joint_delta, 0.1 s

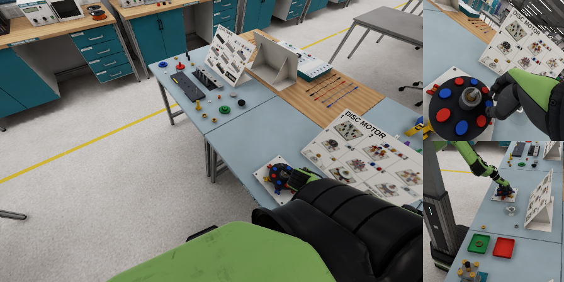R joints -42 51 109 -73 114, 216 -491 76, 0 -4 -100, 16 -99 4, 21, tips 16 27 124, 25 64 125, 7 62 125, -10 43 56. Torso joints 859. Base. Head -22 56. Camera 116 -28 802, 52 -21 -83, -38 -93 0

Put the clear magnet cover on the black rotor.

R503496495503496501t500501500i499500500m500503500r500498506 T514 B500500500 E499500
